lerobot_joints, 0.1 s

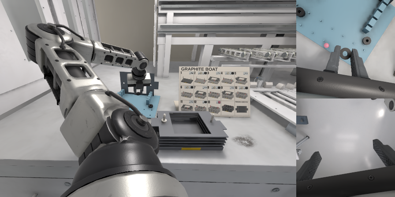R joints 95 19 68 110 78 108 49, 160 -554 1023, 0 0 -100, 0 100 0, 110. L joints 52 134 -71 105 86 -63 -111, 146 691 979, 1 46 -89, 100 -5 -2, 22. Torso joints 357. Base. Head 77 28. Camera 61 89 1258, 20 86 -47, 97 -23 0
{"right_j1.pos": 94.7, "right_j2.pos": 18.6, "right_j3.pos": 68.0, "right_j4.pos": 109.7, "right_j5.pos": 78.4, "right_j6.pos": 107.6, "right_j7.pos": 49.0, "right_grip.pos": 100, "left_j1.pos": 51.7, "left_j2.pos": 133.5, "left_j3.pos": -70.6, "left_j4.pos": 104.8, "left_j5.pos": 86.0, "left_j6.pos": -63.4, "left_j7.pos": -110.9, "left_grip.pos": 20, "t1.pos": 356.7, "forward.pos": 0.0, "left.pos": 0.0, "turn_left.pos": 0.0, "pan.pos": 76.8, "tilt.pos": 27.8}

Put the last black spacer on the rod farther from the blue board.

{"right_j1.pos": 94.8, "right_j2.pos": 18.6, "right_j3.pos": 67.9, "right_j4.pos": 109.7, "right_j5.pos": 78.4, "right_j6.pos": 107.6, "right_j7.pos": 49.0, "right_grip.pos": 100, "left_j1.pos": 50.4, "left_j2.pos": 132.2, "left_j3.pos": -64.1, "left_j4.pos": 110.3, "left_j5.pos": 87.1, "left_j6.pos": -66.4, "left_j7.pos": -110.2, "left_grip.pos": 0, "t1.pos": 356.8, "forward.pos": -0.1, "left.pos": 0.0, "turn_left.pos": 0.0, "pan.pos": 76.7, "tilt.pos": 27.8}
